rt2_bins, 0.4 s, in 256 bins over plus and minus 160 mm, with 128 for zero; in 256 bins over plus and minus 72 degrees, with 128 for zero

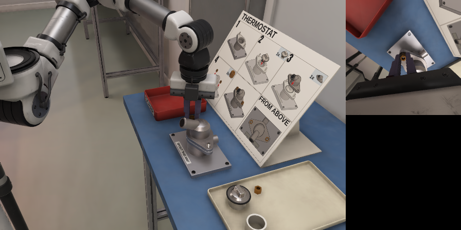R 624 -143 83, 0 -1 -100, 75 -66 1, 14. Camera 231 -688 568, 42 69 -58, 86 -52 0

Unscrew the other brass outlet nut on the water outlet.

0 128 128 128 128 128 172 233
